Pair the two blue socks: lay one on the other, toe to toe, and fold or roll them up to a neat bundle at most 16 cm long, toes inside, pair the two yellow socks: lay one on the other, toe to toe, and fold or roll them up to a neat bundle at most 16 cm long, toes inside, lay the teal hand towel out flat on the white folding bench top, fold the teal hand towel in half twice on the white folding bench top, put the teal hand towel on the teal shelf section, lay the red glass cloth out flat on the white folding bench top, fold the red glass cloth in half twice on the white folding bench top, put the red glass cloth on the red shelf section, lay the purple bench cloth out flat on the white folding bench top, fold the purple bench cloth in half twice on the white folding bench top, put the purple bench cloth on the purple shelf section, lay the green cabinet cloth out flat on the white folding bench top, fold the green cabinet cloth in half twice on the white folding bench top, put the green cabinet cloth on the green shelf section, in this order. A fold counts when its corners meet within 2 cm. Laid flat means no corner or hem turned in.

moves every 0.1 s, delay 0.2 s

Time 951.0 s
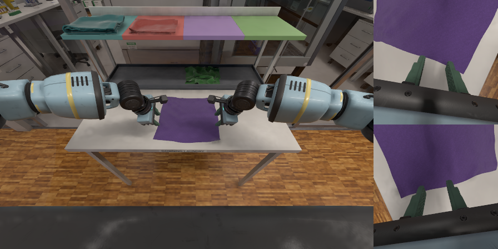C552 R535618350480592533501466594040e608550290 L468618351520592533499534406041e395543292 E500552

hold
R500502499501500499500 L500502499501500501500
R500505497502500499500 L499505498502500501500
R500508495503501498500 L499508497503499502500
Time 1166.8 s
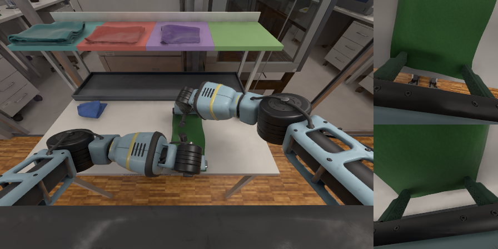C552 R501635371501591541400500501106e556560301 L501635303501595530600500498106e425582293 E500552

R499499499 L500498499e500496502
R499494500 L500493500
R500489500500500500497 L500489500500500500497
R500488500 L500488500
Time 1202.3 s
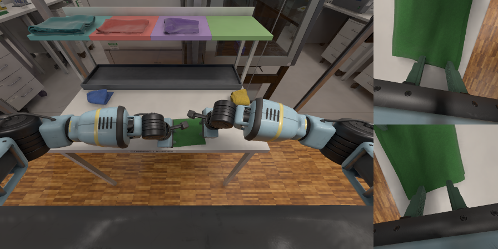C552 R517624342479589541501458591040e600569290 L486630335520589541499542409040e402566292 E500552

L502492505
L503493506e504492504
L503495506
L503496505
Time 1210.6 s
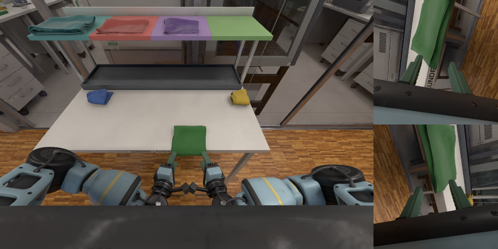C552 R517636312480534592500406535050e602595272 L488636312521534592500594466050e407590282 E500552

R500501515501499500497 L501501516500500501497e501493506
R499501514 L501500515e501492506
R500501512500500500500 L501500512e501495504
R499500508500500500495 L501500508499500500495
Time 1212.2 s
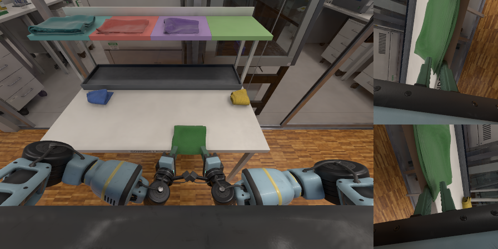C552 R517634320480533592500406534017e602592274 L489634320520534592499594465017e407586285 E500552

R500502498500500500497 L500502499
R499502499500500500492 L500503498
R500503499 L500503498
R500504498 L500503499
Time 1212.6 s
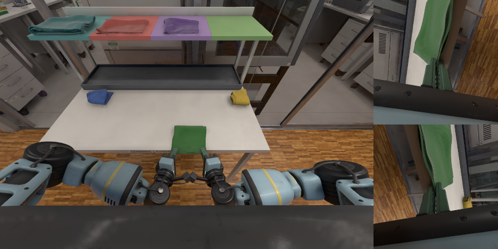C552 R517635320480533592500406534004e602593274 L489635320520534592499594465004e407586285 E500552

R500504498 L500502500500500500490
R500504499 L500502500
hold
hold
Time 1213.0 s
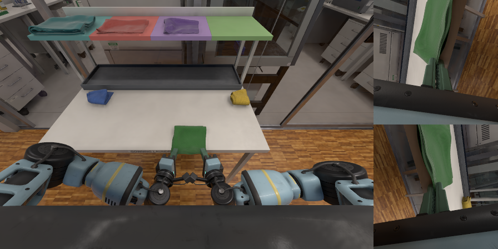C552 R517635320480532593500405532003e602593274 L489635320520533592500594467004e408587284 E500552

hold
hold
R500500499e502502494 L500500500e494503493
R500492500499500500500e505507477 L500491501e486510475
R500481501500500500500e506505462 L500481501500501500500e483510460
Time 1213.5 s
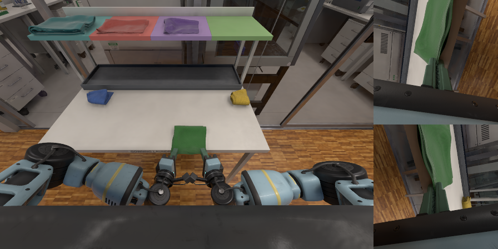C552 R517635320480532593500405532003e602593273 L489635320520532592500594467004e408587284 E500552

R500470503e504499458 L499470502e486504455
R500468502501500500500e500496459 L499468502502500500500e491500456
R501475500501500500500e497493465 L499474501e497497462
R501479500e496489471 L499479500e501493467
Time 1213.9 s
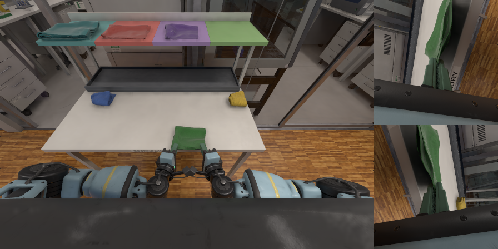C552 R517633327480532593500405533003e604603266 L489633326521532592499594467003e402599276 E500552

R500482499e493489471 L500482499e503493467
R500487497499500500500e491492468 L501487497499500500500e506495464
R500496496498500500500e489496466 L500496496498500500500e508499462
R500505496498500500500e490504473 L499505496498500500500e507506469
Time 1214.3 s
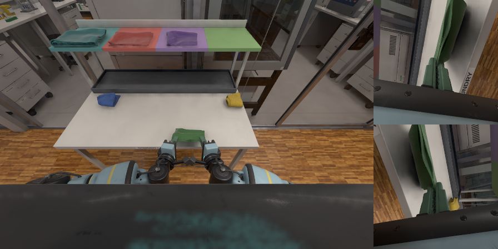C552 R517635337480531593500405532003e602610263 L489634337520532593499595468003e402607271 E500552

Re495507486 L500507497498500500500e503508484
R500504498 L500504498
hold
R500497501500500500500
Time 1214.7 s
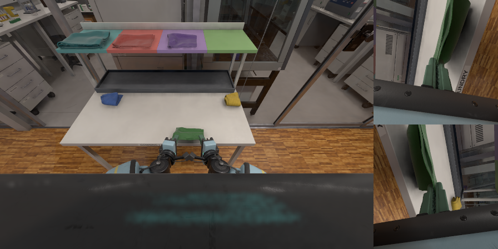C552 R517640341480534592500406534003e598614258 L489640341521535591499594465003e405612265 E500552

hold
hold
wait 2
R501494503499500500500 L500494503499500500500
R501488506497500500500 L499488506498500500500
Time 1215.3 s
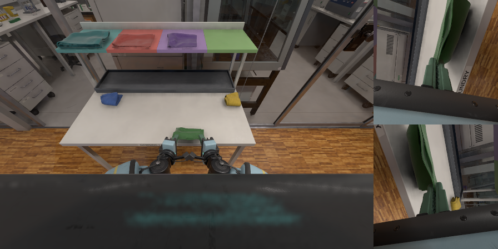C552 R517639341480534592500406534003e598614258 L489639341520534592499594465003e404612265 E500552

R500479510495500500500 L499479510496500500500
R500473513494500500500 L500473513494500500500
R500466516493500500500 L500466516493500500500
R500463517492500500500 L500463517492500500500
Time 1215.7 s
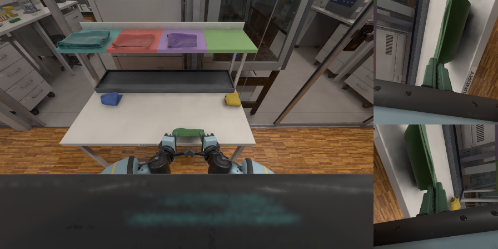C552 R518634343480537591500408538003e599612261 L489634343521537591499593462003e404610268 E500552

R500463517493500500500 L499462518493500500500
R500464517494500500500 L499463518494500500500e501479525
R500465518496500499500 L499465518496500500500e501479524
R501467518497500499500 L499467518497500500500
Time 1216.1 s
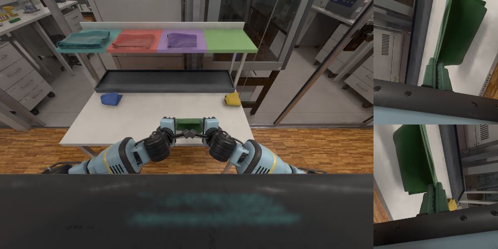C552 R518619350480546586500412548003e599606272 L488619350521547586499588453003e404604277 E500552

R501469517497500500500 L500470517497500500500
R501466518497501500500 L500466518498500500500
R501466519 L500465519498500500500
R500467519498500500500 L499466519498500500500
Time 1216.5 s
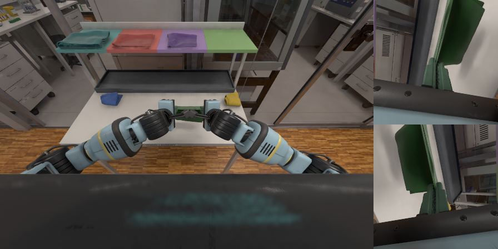C552 R518605358480551583500415552003e597599282 L488605358521551583499585448003e406596287 E500552

R500467520 L499467519498500500500
R501467520499500500500 L500467519
R501468519499500500500 L500468519499500500500
R501467518 L500468519
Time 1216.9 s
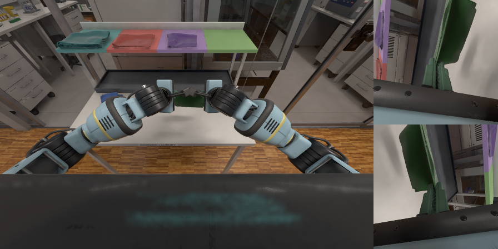C552 R518590366480554582500416555003e593591291 L489590366521554582499584445003e409587295 E500552

R501468518 L500468518
R500467518 L499467518
R500467517501500500500 L500467517501499500500
R500466517502500500500 L500466517503499500500
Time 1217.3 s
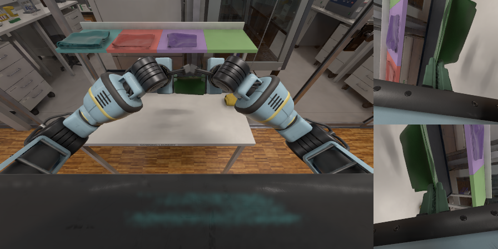C552 R518576374480555581500417556003e589583298 L489576374521554581499583444003e412579301 E500552

R500467518503500500500 L500467517503500500500
R500468518504500500500 L500468517503500500500
R500469518504500500500 L499469518504500500500
R500471519504500500500 L500471518504500500500
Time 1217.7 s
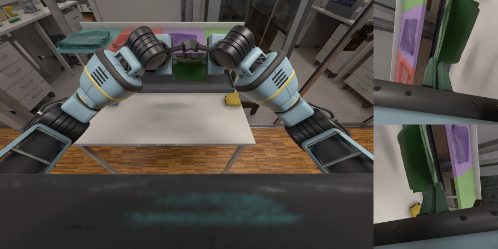C552 R518562382480553583500416554003e586574303 L489562382521552583499585447003e416570305 E500552

R500474519504500500500 L500473519504500500500
R500475520504500500500 L500474520504500500500
R500477522504501500500 L500477522504500500500
R500477524505500500500 L500478524505500500500
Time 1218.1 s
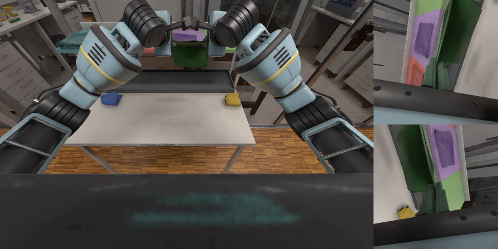C552 R518550390480548585500413549003e582566307 L489549390521548585499587451003e420563309 E500552

R500479525505500500500 L500478525506500500500
R501481526505500500500 L500480525506500500500
R501485525505500500500 L499485524505500500500
R500490523505500500500 L499490523504500500500
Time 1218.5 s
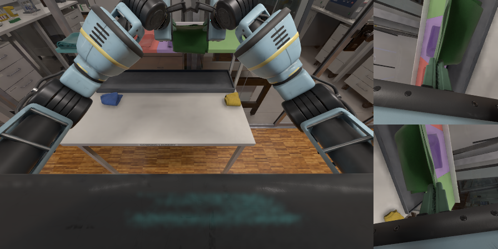C552 R518540401480543588500410543003e578559309 L489540400521542588499590457003e424556311 E500552

R500495522505500500500 L499494523504500500500
R501497522504500500500 L500497522504500500500
R501498521503500500500 L500499521504500500500
R501499519503501500500 L500500519
